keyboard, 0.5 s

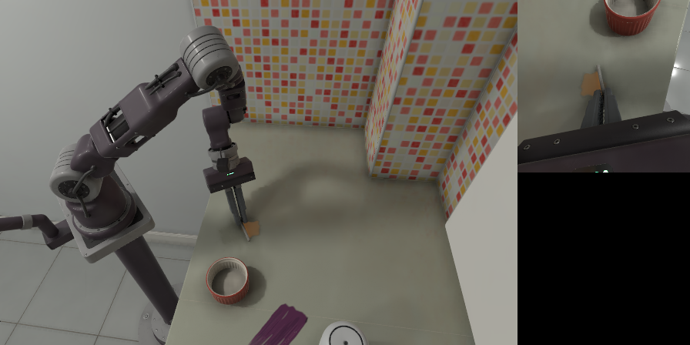R -80 704 485, 16 88 -44, -93 -1 -36, 5. Camera 721, -4 74 67, 100 5 0

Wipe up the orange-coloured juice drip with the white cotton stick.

> d10 r1 w3 x1
